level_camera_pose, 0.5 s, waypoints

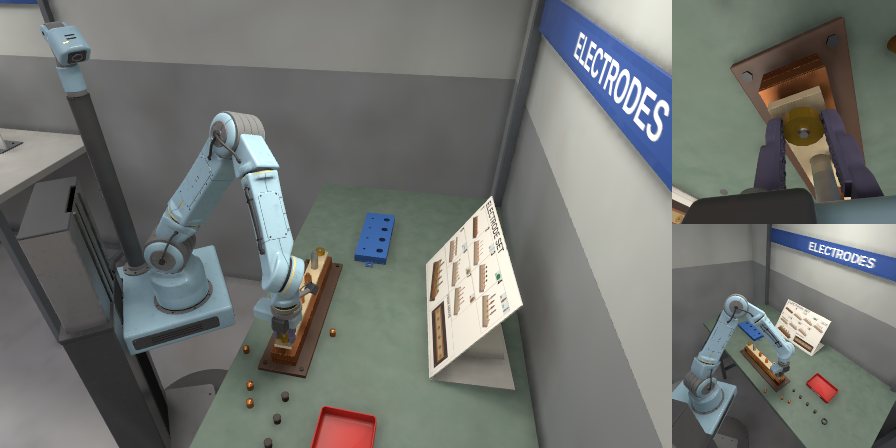R -118 786 686, 0 100 0, -92 0 39, 29. Base. Camera 1734, -1 56 83, 100 1 0
R470697421500600500408500539029 B500500500

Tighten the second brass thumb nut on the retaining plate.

R468697419500600501484500599000
